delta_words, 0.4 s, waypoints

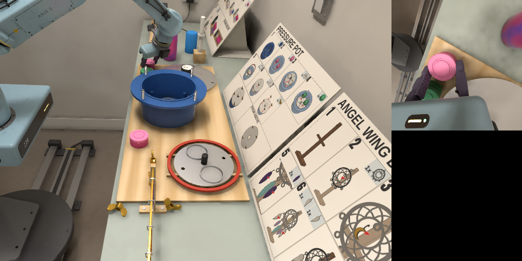R -121 514 1109, -29 91 30, 72 0 70, 48. Base. Camera 549, 5 60 79, 100 -8 0

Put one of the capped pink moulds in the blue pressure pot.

R right 1 up 32 near 1 tipaway 0 close 10 B500500500
